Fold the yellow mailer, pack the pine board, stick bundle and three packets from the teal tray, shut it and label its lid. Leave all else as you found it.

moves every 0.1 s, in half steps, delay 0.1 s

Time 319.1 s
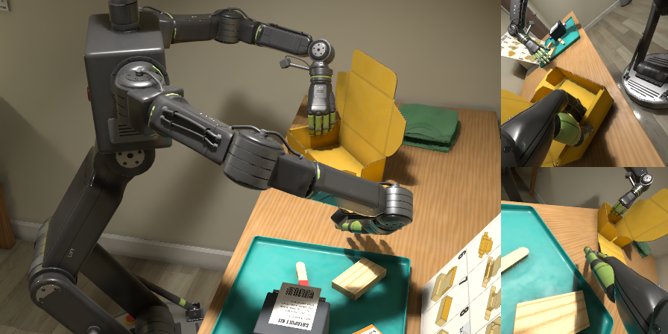C530 R558717524500600500486500599029t556604574i527641600m504653602r483643601l460623585e499637490 L542709657501600509513491599004t517465624i520443623m504451625r487449622l472447609e481648706

L497500497500512500500
L497500500500512500500
L496500502501510498500
hold
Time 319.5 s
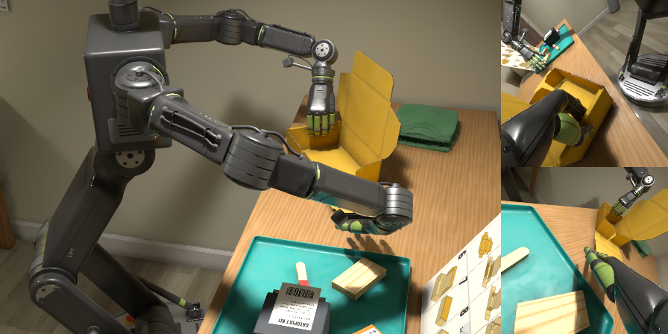C530 R558717524500600500486500599029t556604574i527641600m504653602r483643601l460623585e499637490 L542709656502600509520491598004t517465624i520443623m504451625r487449622l472447609e482648705

L497500500500502500500
Lt491475489i500510496
hold
R500498500
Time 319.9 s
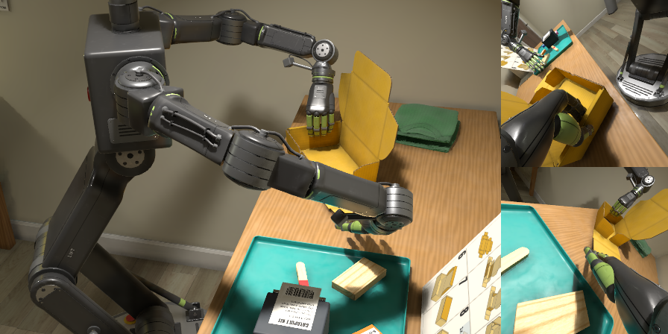C530 R558717524500600500486500599029t556604574i527641600m504653602r483643601l460623585e499637490 L542709656502600509520491598004t517465624i520443623m504451625r487449622l472447609e482648705

R507502501
R516508503500496500500
R519510506
R522512505500496500500
